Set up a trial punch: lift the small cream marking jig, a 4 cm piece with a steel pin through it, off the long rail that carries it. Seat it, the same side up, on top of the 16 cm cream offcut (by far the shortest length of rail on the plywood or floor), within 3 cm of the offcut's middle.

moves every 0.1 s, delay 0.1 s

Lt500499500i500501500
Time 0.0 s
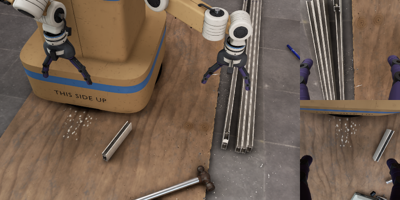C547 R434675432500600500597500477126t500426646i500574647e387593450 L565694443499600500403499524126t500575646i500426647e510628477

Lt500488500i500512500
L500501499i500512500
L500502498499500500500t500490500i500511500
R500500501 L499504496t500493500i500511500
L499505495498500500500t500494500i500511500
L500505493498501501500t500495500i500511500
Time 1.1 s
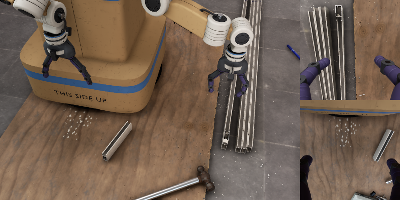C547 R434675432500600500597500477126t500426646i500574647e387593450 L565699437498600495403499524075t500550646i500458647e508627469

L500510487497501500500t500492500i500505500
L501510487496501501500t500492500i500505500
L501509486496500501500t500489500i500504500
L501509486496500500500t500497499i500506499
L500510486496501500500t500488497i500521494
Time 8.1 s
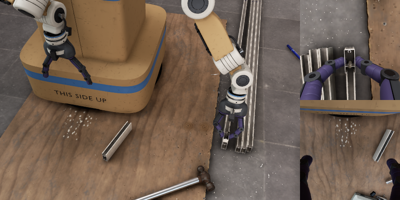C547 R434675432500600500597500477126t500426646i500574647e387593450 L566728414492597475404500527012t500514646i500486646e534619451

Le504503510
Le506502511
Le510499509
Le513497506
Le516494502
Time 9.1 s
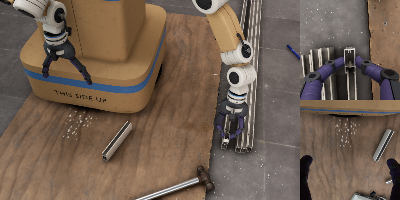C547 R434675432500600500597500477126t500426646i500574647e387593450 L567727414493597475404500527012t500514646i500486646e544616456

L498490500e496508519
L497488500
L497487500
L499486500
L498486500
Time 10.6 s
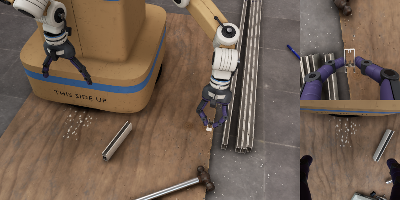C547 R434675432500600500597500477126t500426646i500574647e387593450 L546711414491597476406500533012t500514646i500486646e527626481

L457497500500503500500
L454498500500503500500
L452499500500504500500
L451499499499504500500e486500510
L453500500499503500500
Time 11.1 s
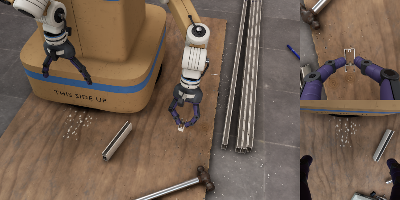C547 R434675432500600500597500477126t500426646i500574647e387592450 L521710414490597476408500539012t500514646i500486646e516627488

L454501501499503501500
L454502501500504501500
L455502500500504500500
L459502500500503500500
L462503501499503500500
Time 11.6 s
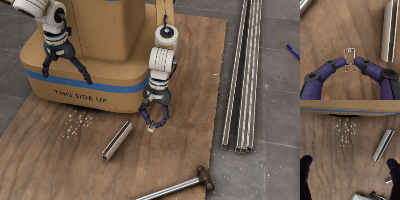C547 R434675432500600500597500477126t500426646i500574647e387592450 L497711414488597477411499545012t500514646i500486646e510627490

L464504501499503500500
L467504501500502500500
L470504500500502500500
L473505499500502500500e496502490
L477506500500502500500e496501490
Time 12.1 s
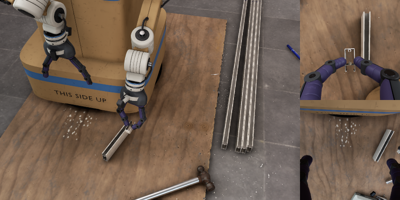C547 R434675432500600500597500477126t500426646i500574647e387593450 L480713415487596477413499548012t500514646i500486646e507627487

L481506501
L485506501500501500500
L488506500
L491506500500501500500
L494506501
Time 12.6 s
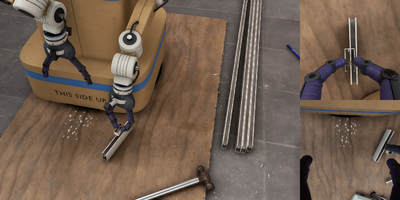C547 R434675432500600500597500477126t500426646i500574647e387592450 L473716415487597478413499550012t500514646i500486646e504627484

L496505500
L498504500
L499503500
hold
hold
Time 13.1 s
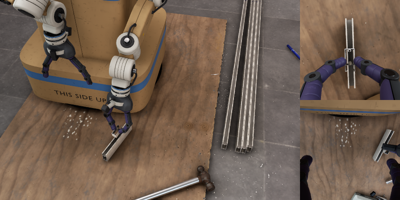C547 R434675432500600500597500477126t500426646i500574647e387592450 L471718415486597478414499550012t500514646i500486646e502627482

hold
hold
hold
L501501500
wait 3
L500500500499500500500
L500501501497500501500
L500502501496500502500
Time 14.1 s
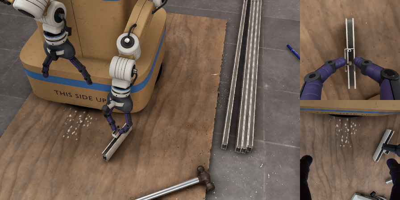C547 R434675432500600500597500477126t500426646i500574647e387592450 L471719415486596477414500550012t500514646i500486646e503627482

L500503500495500503500e506501504
L499505500494500504500
L499506501494500504500
L500505501495500503500
L500504500496500502500
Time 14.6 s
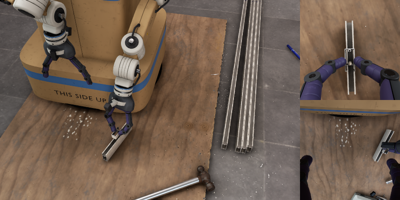C547 R434675432500600500597500477126t500426646i500574647e387593450 L471721415481593468414499550012t500514646i500486646e505627485

L500504500
L500504500
L500504500
L500504501
L500503500
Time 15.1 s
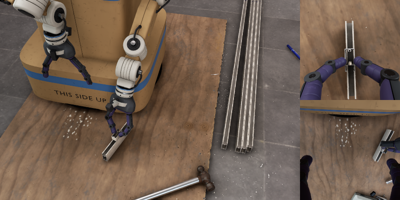C547 R434675432500600500597500477126t500426646i500574647e387593450 L471723415479592466414499550012t500514646i500486646e505627484

hold
L500501500
L500501500
L500502500
hold
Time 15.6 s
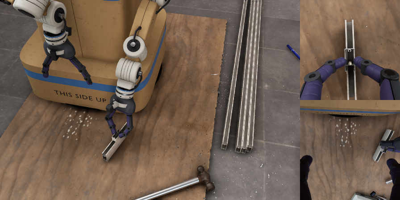C547 R434675432500600500597500477126t500426646i500574647e387593450 L471724415479592466414499550012t500514646i500486646e505627483

L500501501
hold
L500501501
L500501500
L500501500
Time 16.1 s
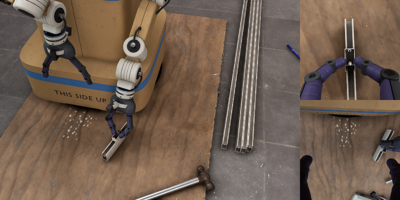C547 R434675432500600500597500477126t500426646i500574647e387593450 L471724415479592466414499550012t500514646i500486646e504627483

L500502500
hold
L500500500
hold
L500501500
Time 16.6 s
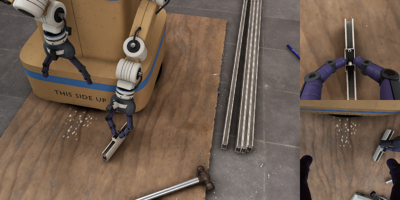C547 R434675432500600500597500477126t500426646i500574647e387593450 L471724415479592466414499550012t500515646i500486646e504628483

hold
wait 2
Lt500488495i500516494
Lt500495498i500507498
Lt500501500i500499500
Lt500503500i500498500
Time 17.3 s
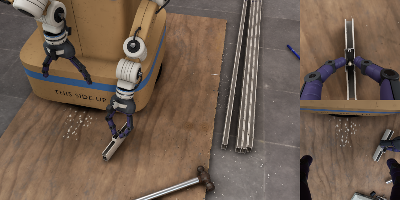C547 R434675432500600500597500477126t500426646i500574647e387593450 L471724415479592466414499550012t500515646i500486647e504628482

Lt500505500i500496500
Lt500511500i500489500
hold
Lt500506500i500493500
Lt500501500
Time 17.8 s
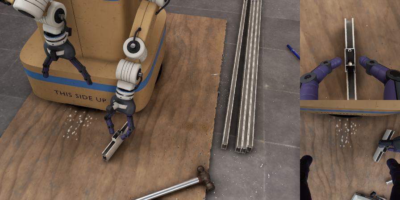C547 R434675432500600500597500477126t500426646i500574647e387593450 L471725415479592466414499550035t500526646i500475647e504628483

hold
Lt500503500i500497500
L500499500t500512500i500488500
L500497500
L500493500501500499500
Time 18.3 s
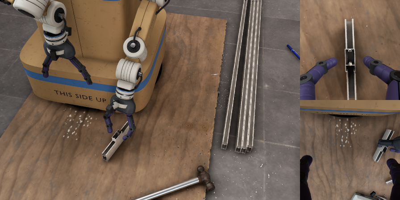C547 R434675432500600500597500477126t500426646i500574647e387593450 L471724415479592466414499550054t500536646i500465647e505627483

L499491500
L499489500502500499500
L500487499502500499500
L500484499502500498500
L499482499502500498500
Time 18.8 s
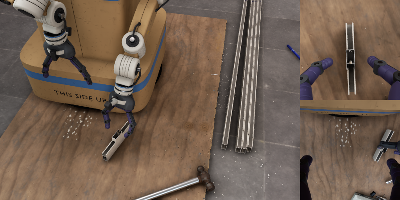C547 R434675432500600500597500477126t500426646i500574647e387593450 L471718414481593468414499550060t500539646i500462647e505627485

L499481499503500498500e504500501
L499482499503500498500e506500499
L500482498503500498500
L500482498503500499500
L499482498502500499500
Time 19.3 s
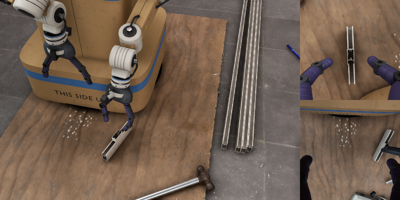C547 R434675432500600500597500477126t500426646i500574647e387593450 L471708414484595473414500551060t500539646i500462647e507627487

L499484500502500498500
L499487500502500498500
L500489499502500499500
L500492499
L500495499
